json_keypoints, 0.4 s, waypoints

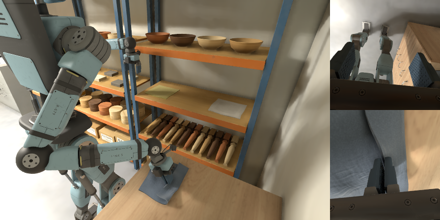R 65 -612 927, 4 -42 -90, 8 -90 43, 4. L 507 -66 1214, 0 0 -100, 0 -100 0, 94. Camera -386 -870 1578, 74 45 -50, 52 -85 0
{"right": {"points": [59.8, -561.3, 1036.1, 63.8, -601.1, 922.3, 65.8, -623.1, 932.6]}, "left": {"points": [506.9, -66.1, 1334.2, 506.9, -123.1, 1214.2, 506.8, -9.1, 1214.2]}}

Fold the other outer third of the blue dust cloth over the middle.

{"right": {"points": [58.5, -559.2, 1042.6, 61.0, -589.6, 924.6, 64.6, -627.9, 942.2]}, "left": {"points": [506.9, -66.2, 1334.2, 506.9, -123.2, 1214.2, 506.8, -9.2, 1214.2]}}
